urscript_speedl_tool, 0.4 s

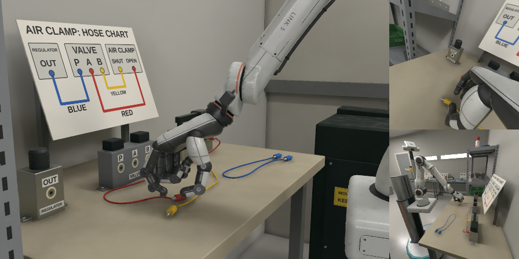R -45 308 832, -8 96 -28, -96 0 27, 13, tips 24 42 154, 24 91 157, 9 61 105, -14 57 94, -30 56 85. Base. Camera 338, 0 19 98, 100 0 0

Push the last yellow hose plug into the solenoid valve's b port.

speedl(in_tool([-0.002, 0.003, 0.038, 0.00, 0.01, -0.05]), a=5)
rq_move(231)
set_thumb([0.000, 0.000, 0.000])
set_index([0.000, 0.000, 0.000])
set_middle([0.000, 0.000, 0.000])
set_ring([0.000, 0.000, 0.000])
set_little([0.000, 0.000, 0.000])
set_base([0.000, 0.000, 0.000])
